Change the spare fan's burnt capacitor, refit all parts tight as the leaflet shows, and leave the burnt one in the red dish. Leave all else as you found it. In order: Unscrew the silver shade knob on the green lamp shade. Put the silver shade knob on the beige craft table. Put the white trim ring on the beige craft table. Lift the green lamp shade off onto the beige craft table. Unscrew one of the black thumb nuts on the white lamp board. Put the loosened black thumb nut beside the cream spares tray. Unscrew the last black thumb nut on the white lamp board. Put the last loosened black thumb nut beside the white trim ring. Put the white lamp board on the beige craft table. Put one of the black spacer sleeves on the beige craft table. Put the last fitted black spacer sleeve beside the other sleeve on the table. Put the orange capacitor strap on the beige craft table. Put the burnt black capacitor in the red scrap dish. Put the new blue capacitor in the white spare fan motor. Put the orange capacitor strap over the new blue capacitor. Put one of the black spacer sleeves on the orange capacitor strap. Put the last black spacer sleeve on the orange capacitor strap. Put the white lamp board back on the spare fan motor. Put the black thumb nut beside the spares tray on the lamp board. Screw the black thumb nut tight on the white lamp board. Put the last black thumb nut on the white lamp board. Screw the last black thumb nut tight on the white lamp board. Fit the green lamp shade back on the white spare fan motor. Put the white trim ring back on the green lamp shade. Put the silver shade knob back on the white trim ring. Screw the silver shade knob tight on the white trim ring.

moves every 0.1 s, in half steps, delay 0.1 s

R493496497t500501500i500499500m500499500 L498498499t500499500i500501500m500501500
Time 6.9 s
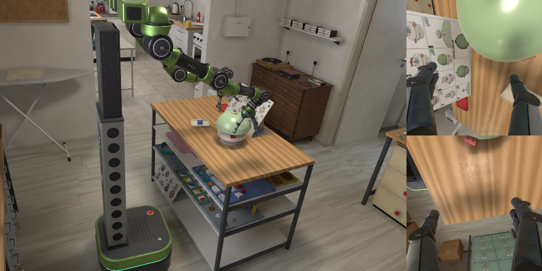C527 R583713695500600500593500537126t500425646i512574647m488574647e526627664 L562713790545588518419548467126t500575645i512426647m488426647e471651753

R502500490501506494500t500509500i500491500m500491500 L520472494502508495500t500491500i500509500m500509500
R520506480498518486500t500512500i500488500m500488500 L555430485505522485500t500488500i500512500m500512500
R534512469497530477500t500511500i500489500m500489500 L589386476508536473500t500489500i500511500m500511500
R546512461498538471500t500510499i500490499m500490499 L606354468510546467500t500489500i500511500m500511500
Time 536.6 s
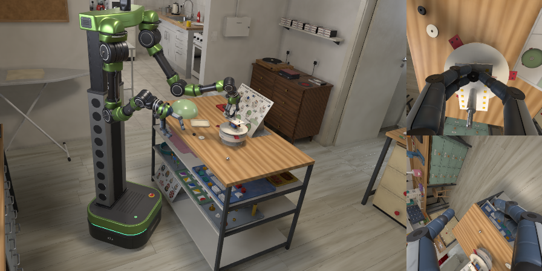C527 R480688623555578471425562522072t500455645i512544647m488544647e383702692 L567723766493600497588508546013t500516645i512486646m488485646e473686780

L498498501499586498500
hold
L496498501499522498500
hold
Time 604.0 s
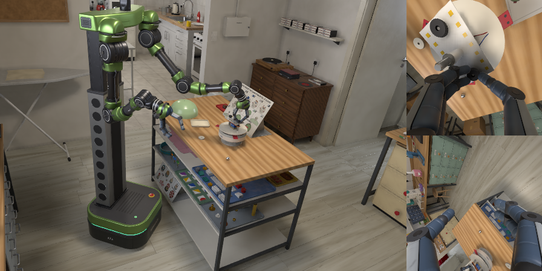C527 R480688622555578471425562522072t500455645i512544647m488544647e383702692 L579722747493600501599507491012t500515644i512485646m488487645e483677774

hold
L497498505498498501500t500487495i500511496m500508497
L497498505498488501500t500496499i500504499m500503499
L495498505498450501500t500501500i500499500m500499500
L495498505501404502500t500502500i500498500m500498500
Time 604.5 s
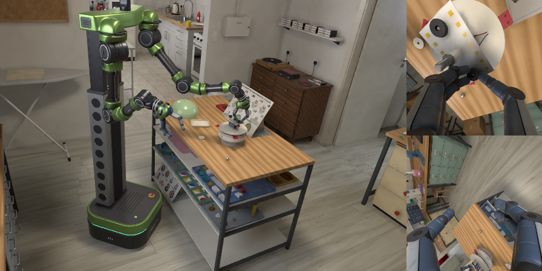C527 R480688622555578471425562522072t500455645i512544647m488544647e383702692 L579722747493600500600507493014t500516645i512484646m488486646e483677774

L496498507501370502500t500503500i500497500m500497500
L497498505502352499500i500496500m500497500
L499498502501346498500t500501499i500497500
L499498502503344497500
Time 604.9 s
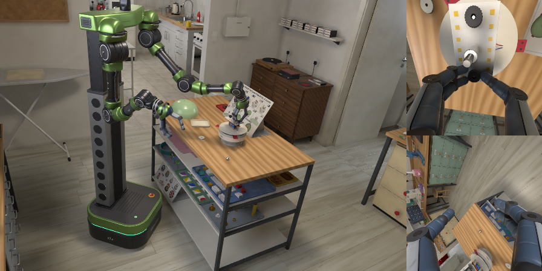C527 R480688623555578471425562522072t500455645i512544647m488544647e383702692 L579722748493600495582509557021t500520645i512481646m488483646e486673770

L499496504504344499500
L499494504504352499500i500499500m500498500
L497494505504392499500t500501501m500497500
Lt500502501i500499500
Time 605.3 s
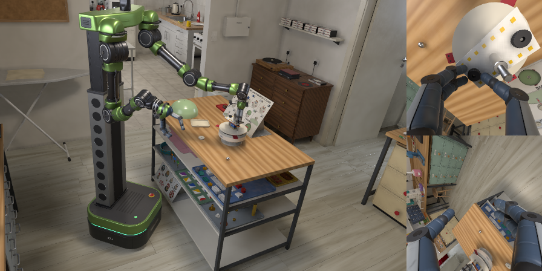C527 R480688623555578471425562522072t500455645i512544647m488544647e383702692 L579722748499600492514508599023t500520644i512480646m488481646e494661765

L495496505502474499500t500502501m500498501
L495496503i500499500
hold
hold
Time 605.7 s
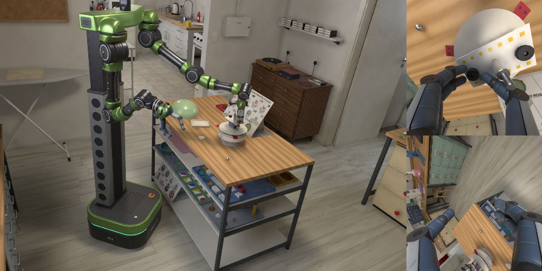C527 R480688623555578471425562522072t500455645i512544647m488544647e383702692 L579722749501600493496507600026t500522645i512479646m488479647e498655764

L498498501t500497500i500504500m500504500
L498498501500502500500t500496500m500505500
L498498501500504500500i500505500m500505500
Lt500496500i500505500m500504500
L496498501500504500500t500498499i500502499m500502499
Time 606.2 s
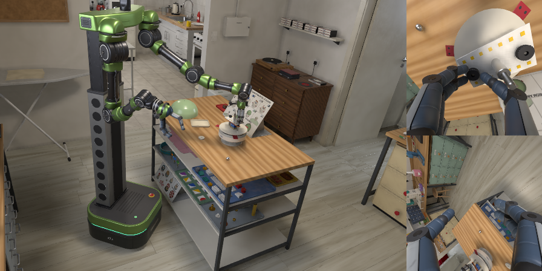C527 R480688623555578471425562522072t500455645i512544647m488544647e383702692 L579722749500600493496507600019t500519645i512482647m488483647e498654764

L497498503500512500500t500490496i500508497m500508497
L498498501498550501500t500485493i500512495m500512495
L498498501498594501500t500486494
L498498501500628500500t500486494i500513495m500511496
